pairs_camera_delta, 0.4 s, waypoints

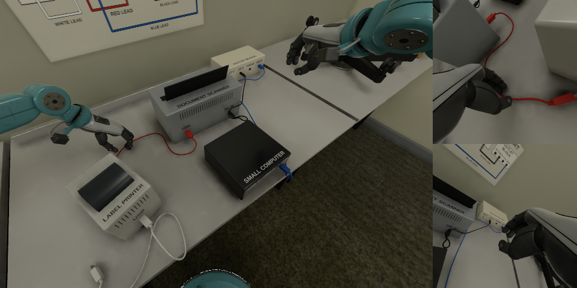R 196 -171 420, -5 39 92, -17 -91 38, 22, tips 16 51 119, 21 89 125, 5 88 126. L -337 19 581, -22 71 67, -79 27 -55, 23, tips 18 -51 120, 20 -90 124, 4 -88 125. Base. Head 0 52. Camera 494, 0 -62 -79

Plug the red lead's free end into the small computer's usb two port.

R: position x=+0 y=+0 z=+0 grip=-1 thumb thumb_x=+0 thumb_y=+0 thumb_z=+0 | L: position x=-48 y=-23 z=+19 rotation rx=-0.1 ry=-0.3 rz=+0.2 grip=-4 thumb thumb_x=+0 thumb_y=+0 thumb_z=+0 index index_x=+1 index_y=+7 index_z=+3 middle middle_x=+0 middle_y=-1 middle_z=+0 | base forward=+0 left=+0 turn_left=+0.0
